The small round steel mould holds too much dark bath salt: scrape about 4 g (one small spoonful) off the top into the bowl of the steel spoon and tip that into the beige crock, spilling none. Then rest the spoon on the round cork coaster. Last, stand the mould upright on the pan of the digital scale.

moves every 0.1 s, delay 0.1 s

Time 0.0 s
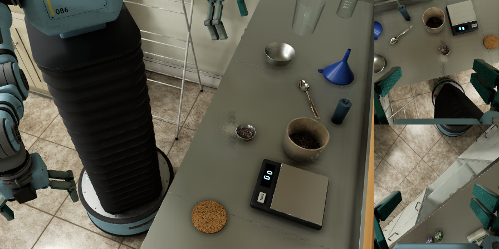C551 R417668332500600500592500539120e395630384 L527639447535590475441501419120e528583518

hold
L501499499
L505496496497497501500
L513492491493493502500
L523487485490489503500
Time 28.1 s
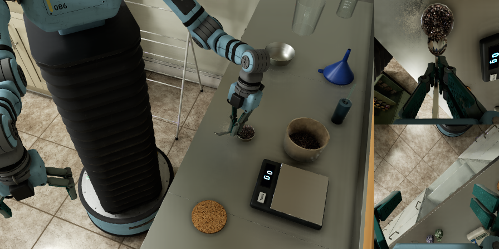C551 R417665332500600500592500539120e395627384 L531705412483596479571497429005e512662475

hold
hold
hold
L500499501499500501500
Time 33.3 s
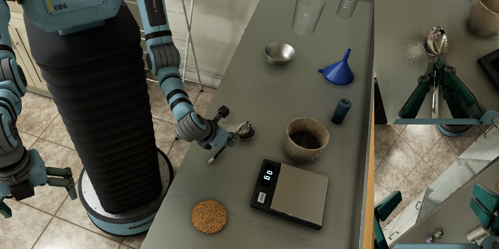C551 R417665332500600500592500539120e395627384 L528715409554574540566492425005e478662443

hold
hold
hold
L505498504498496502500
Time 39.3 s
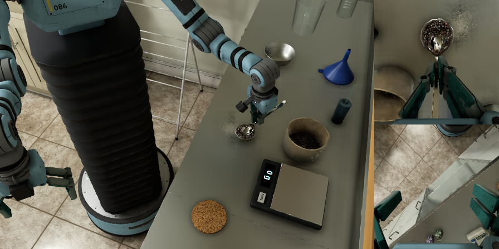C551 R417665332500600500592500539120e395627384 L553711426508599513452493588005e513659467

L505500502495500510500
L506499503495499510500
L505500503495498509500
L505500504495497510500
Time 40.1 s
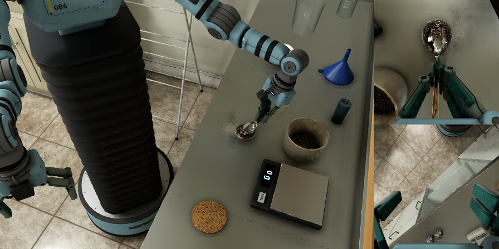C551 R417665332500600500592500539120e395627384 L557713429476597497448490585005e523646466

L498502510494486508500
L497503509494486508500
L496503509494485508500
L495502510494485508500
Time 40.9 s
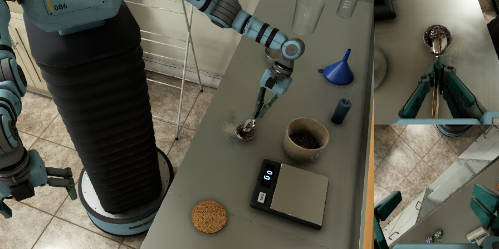C551 R417666332500600500592500539120e395627384 L555715436464586464419490558005e525651487

L491498507491486507500
L492498506492488506500
L493498505494490505500
L495499503496494503500
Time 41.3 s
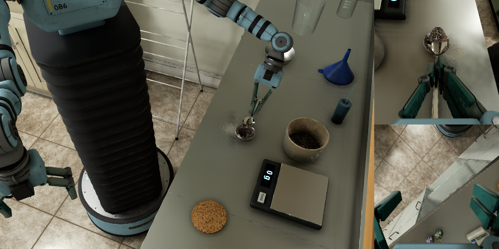C551 R417665332500600500592500539120e395627384 L551714439467577446409489540005e524651503

hold
hold
hold
hold
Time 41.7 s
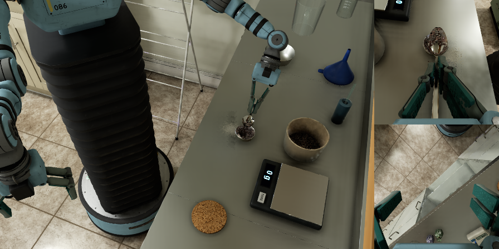C551 R417665332500600500592500539120e395627384 L550714440468575442407488536005e523651507

hold
L506493498500497500500
L513485495500494500500
L520480492500490500500
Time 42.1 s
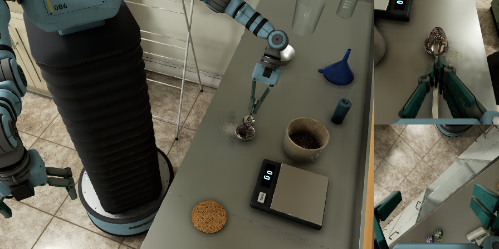C551 R417665332500600500592500539120e395627384 L551713439469575441407487534005e524650507

L525477490500487499500
L529477489500485499500
L533478487499484500500
L535482486499483500500
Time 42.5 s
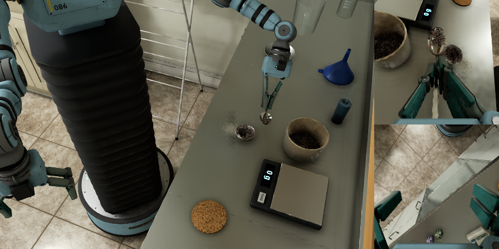C551 R417665332500600500592500539120e395627384 L562703435480575437402488517005e527645507

L535488486500482499500
L534494487500482498500
L532499487501482497500
L526503490503485494500
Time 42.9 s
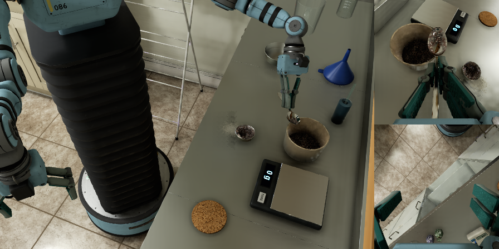C551 R417665332500600500592500539120e395627384 L577697429496575434401487492005e529644499

L518504493505489491500
L510502495507492489500
L502501497509495487500
L498501499510498486500
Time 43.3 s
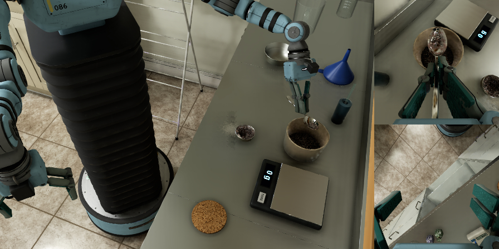C551 R417666332500600500592500539120e395627384 L585699426516579441404500474005e528646495

L497501499510499486500
L498500499510499487500
L498500499511499486500
L498501498511499486500
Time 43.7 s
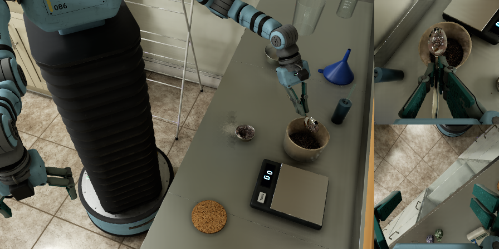C551 R417665332500600500592500539120e395627384 L585699425535582454407524473005e525650497

L498501498510500486500
L498500498511500486500
L498500499511500486500
L498500499511501485500
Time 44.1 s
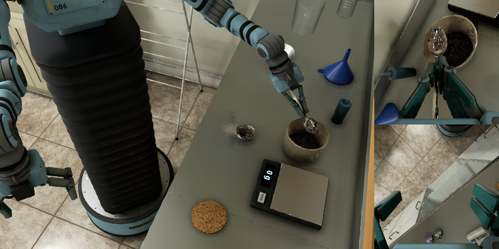C551 R417665332500600500592500539120e395627384 L584699425552579467415547478005e521656493

L497500499511502486500
L498500498511502486500
L498501498511503486500
L498501498511503486500
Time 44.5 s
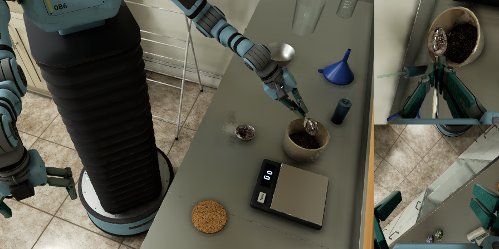C551 R417665332500600500592500539120e395627384 L583699424568570478427568489005e514663488

L498500499511503486500
L498500499511504486500
L499500499511504486500
L499500499511505486500
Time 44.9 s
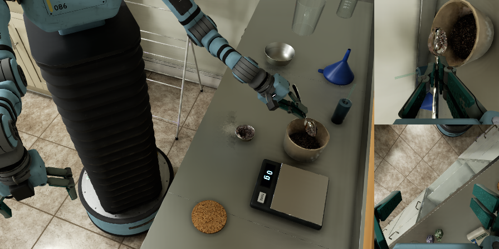C551 R417665332500600500592500539120e395627384 L583699423581557485443582505005e507668485

L498500499511505487500
L498501499510506487500
L499501499509505489500
L499500499508504490500
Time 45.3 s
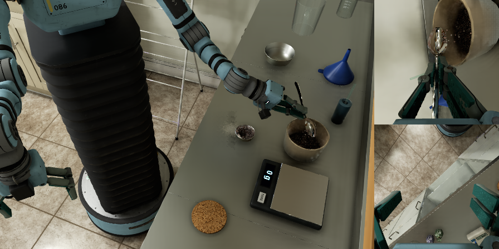C551 R417665332500600500592500539120e395627384 L582699423590542486462589523005e501672483

L499500499506503493500
L499500500503502496500
hold
hold
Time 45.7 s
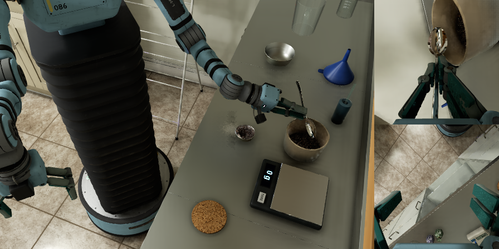C551 R417665332500600500592500539120e395627384 L582699422593533485473591533005e499673483

hold
hold
L500498500
L500493500
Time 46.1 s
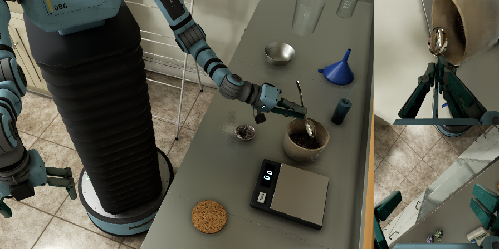C551 R417665332500600500592500539120e395627384 L582699422593533485473591533005e499673483

L499487499500500501500
L494483495499500503500
L488482490497499506500
L480486482496498510500
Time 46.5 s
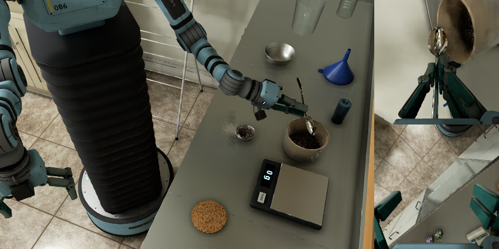C551 R417665332500600500592500539120e395627384 L581694421592535485471590532005e500673483

L473490475494498514500
L467496469493497518500
L463500466492497521500
L460503464491497522500
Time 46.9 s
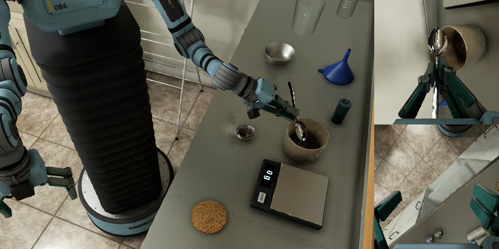C551 R417665332500600500592500539120e395627384 L570690412584552484452585524005e497672474

L460505464490498521500
L460507464490498521500
L461508465490498521500
L461509466490498521500
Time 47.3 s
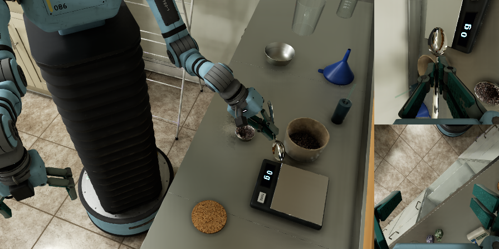C551 R417665332500600500592500539120e395627384 L552692396565573479427568510005e492669460

L460511465490497521500
L461513465490497521500
L461514467489498520500
L461515467488498520500
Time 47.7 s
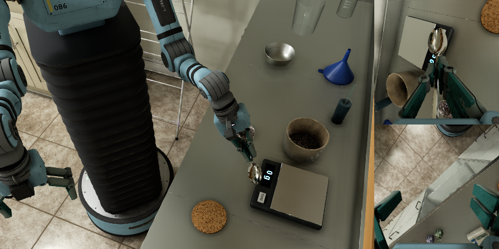C551 R417665332500600500592500539120e395627384 L536697381542586471410544499005e488665451

L462516467489498519500
L464517469489498519500
L464519469489498518500
L470521475490498515500
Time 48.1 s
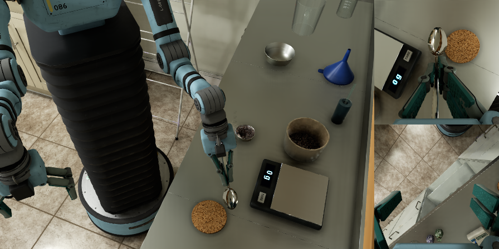C551 R417665332500600500592500539120e395627384 L519705367518589458402516490005e485662445

L477522481492498511500
L486522489495499507500
L492521494497500504500
L497518498498500502500
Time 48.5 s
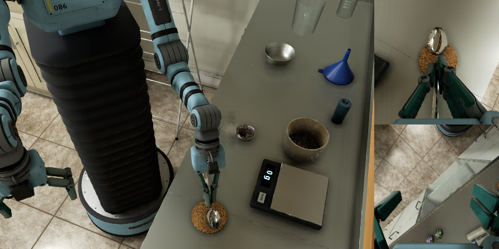C551 R417666332500600500592500539120e395627384 L509715358504586450401498487005e484660443

L499514500
L500510501
L500506501
hold
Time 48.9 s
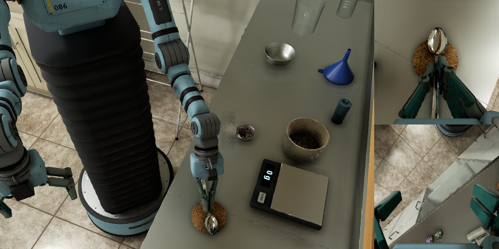C551 R417665332500600500592500539120e395627384 L508721357503585448401496487005e485659442

L499500500500500500526
hold
L500500500
hold
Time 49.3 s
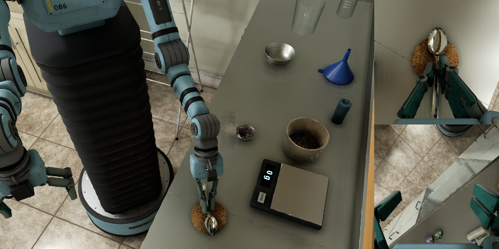C551 R417665332500600500592500539120e395627384 L508722357503585448401496487018e485659442

hold
hold
L500492501
L500484502
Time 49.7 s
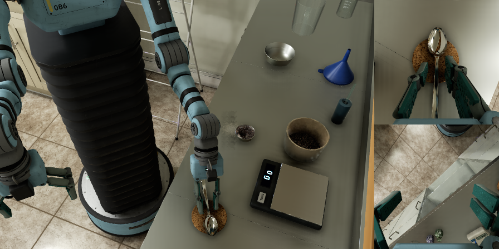C551 R417665332500600500592500539120e395627384 L508721357503585448401496487032e485659442

L500478504
L500473505500501499540
L502473508501504496540
L505477511503507493540
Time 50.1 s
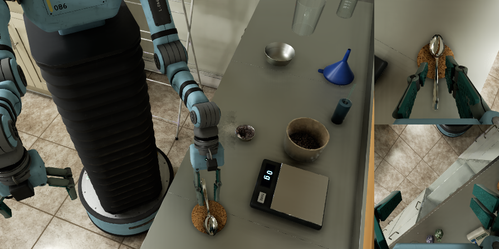C551 R417665332500600500592500539120e395627384 L508711359504585448401497489038e484662445

L509483515504511489540
L512489519505515485531
L513494522507517483500
L514496524508519481500
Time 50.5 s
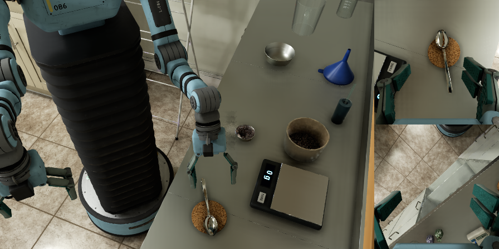C551 R417666332500600500592500539120e395627384 L513704367511587452402517508095e484665448

L514498526509519481500
L514498527510519481500
L513498527511519482500
L513499527512519482500
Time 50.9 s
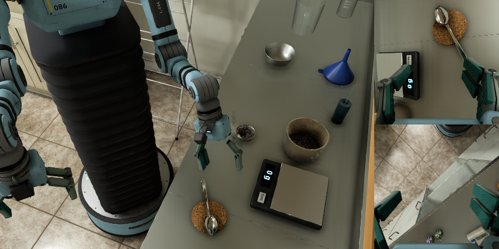C551 R417665332500600500592500539120e395627384 L519702378523588458417540539095e483669454

L513499527512519482500
L512500529513519483500
L512500530514518483500
L511500530515518483500
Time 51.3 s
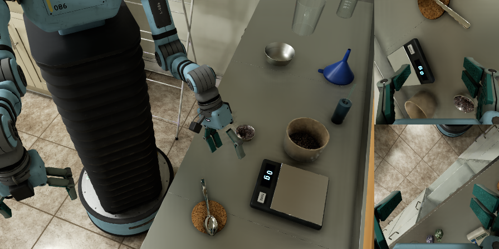C551 R417666332500600500592500539120e395627384 L524702390535587465445549567095e483673462

L511501530516518484500
L510501530516518484500
L509501530516517485500
L509502531518517485500
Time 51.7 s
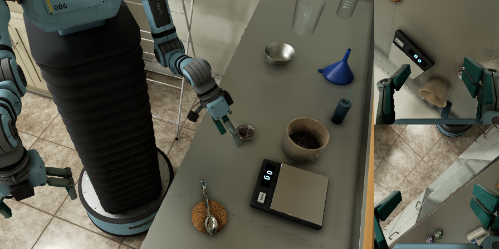C551 R417665332500600500592500539120e395627384 L529702403547584472479541589095e481677470

L508503531519517486500
L507504531519516487500
L508507529517515488500
L508510524515512490500
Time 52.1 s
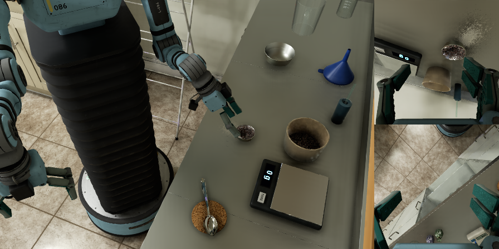C551 R417665332500600500592500539120e395627384 L532703417558579480510517598095e479679479

L508514518512509492500
L508516511508505495500
L508516505504502498500
L506513500501501499500
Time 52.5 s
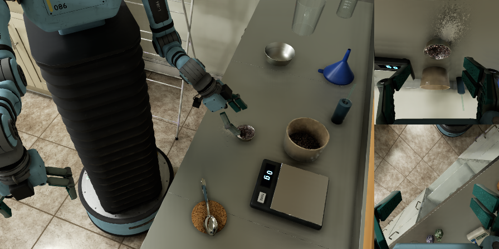C551 R417665332500600500592500539120e395627384 L536710423563576485523501597095e479680486

L503508499
hold
hold
hold
L503505500500500500491
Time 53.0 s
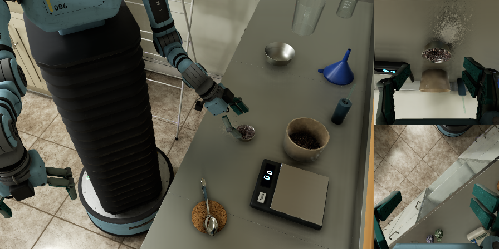C551 R417665332500600500592500539120e395627384 L537713423564575485523500597095e479680487

L506511499
L507514498500499500500
L508515498
L507513498
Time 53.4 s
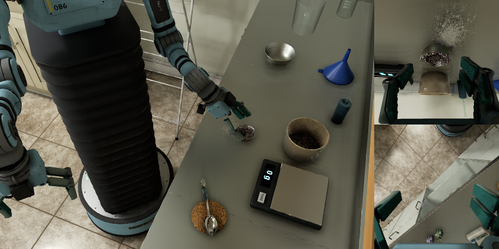C551 R417665332500600500592500539120e395627384 L540717423564575485523500597086e480680486

L504510499
L503507500
L502505500
hold
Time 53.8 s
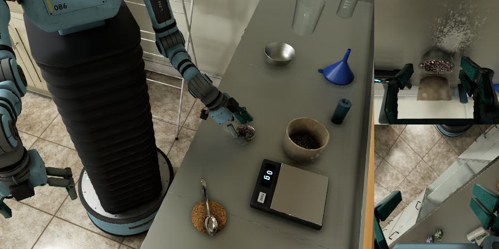C551 R417665332500600500592500539120e395627384 L542722422564575485522500597086e482679486

hold
L500500500500500501471
hold
hold
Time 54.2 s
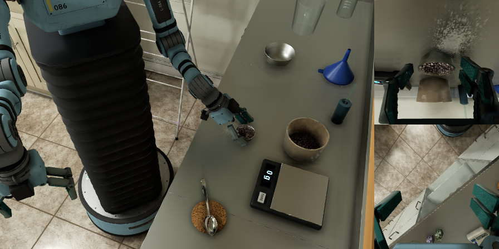C551 R417665332500600500592500539120e395627384 L542722422564576485522500597083e482679486

hold
hold
hold
L500499500
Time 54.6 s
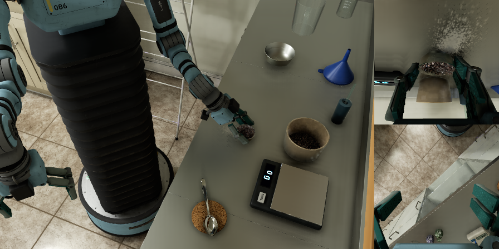C551 R417665332500600500592500539120e395627384 L542722422563576485522500597063e482679486

L500495500500500500490
L500489500
L500485500
L500482500
